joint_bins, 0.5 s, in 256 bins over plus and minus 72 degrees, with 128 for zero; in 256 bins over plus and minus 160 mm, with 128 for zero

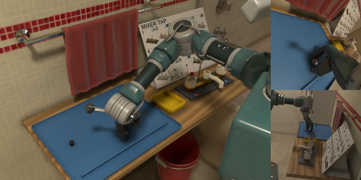R joints 93 20 -115 106 -112 99 -28, 489 -62 20, 0 0 -100, 45 -89 0, 37, tips 15 21 125, 24 73 126, 6 72 125, -10 41 66, -21 39 60. Torso joints 628. Base. Camera 49 486 698, 48 -67 -57, -81 -58 1

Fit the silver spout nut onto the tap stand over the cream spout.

128 128 128 128 128 128 128 63 128 134 128 128 121 128 128 123 128 128 128 128 128 128 128 128 128 128 128
